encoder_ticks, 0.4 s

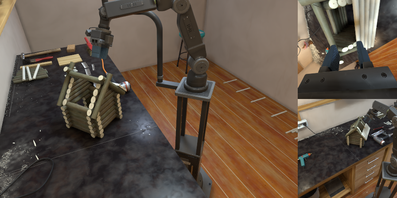R joints 57 16 81 24 66 -148, 284 -398 309, 48 -5 -88, -87 9 -48, 40. Camera 1061 175 701, -76 -33 -56, -38 93 -4
2700,2228,2971,2323,2800,364,40

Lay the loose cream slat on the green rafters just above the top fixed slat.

done
